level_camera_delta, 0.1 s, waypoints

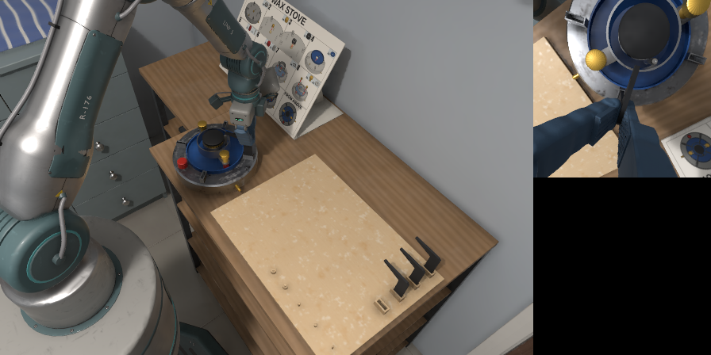R -51 778 740, 0 100 0, 23 0 97, 4. Camera 893, 0 78 62, 100 1 0

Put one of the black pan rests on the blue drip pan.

R500504500500500500496
